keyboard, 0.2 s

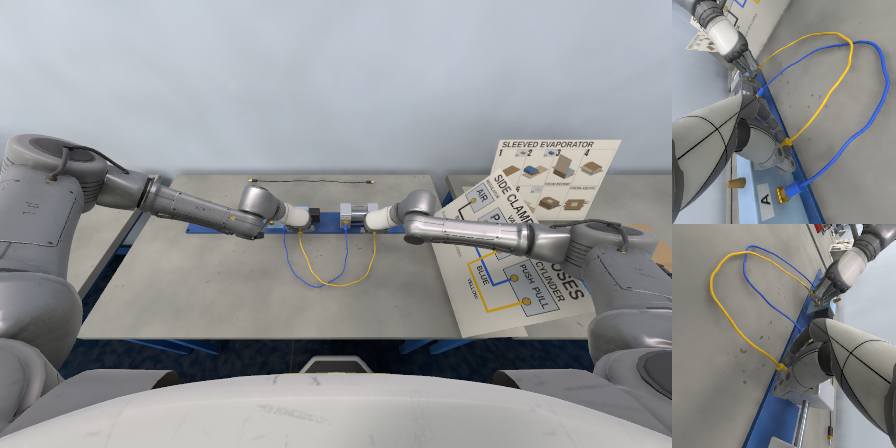R 139 664 459, 10 93 35, -99 9 4, 0, tips 18 40 123, 19 63 123, 7 49 67, -11 47 60. L -130 663 463, -10 95 29, -100 -9 -4, 0, tips 18 -41 122, 19 -64 123, 7 -48 68, -11 -46 60. Base. Head 0 53. Camera 712, 0 80 60, 100 0 0

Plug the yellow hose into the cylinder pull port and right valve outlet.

R> a1 w3 thumb 1 6 -4 index 1 -6 -4 L> w3 thumb 0 -2 -1
